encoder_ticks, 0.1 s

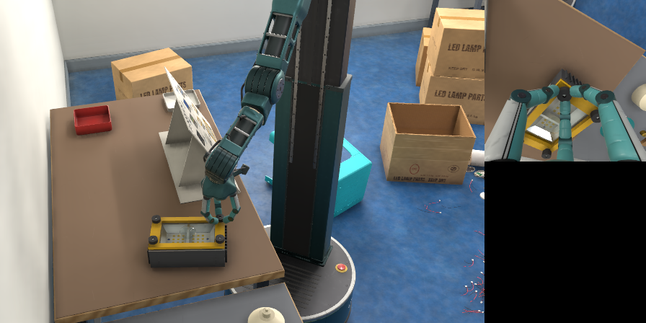R joints 1 35 41 -24 -109 -38, 498 -51 96, 0 1 -100, 82 58 0, 18, tips 0 -20 152, 15 9 152, -13 7 152. Torso joints 844. Base. Camera 1525 488 1117, -74 -34 -58, -42 91 0
2064,2452,2520,1780,807,1616,18,0,-20,152,15,9,152,-13,7,152,844,0,0,2048

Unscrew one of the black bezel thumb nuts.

2030,2356,2694,1640,890,1310,3,0,-2,142,-7,-4,138,9,-6,137,844,0,0,2048
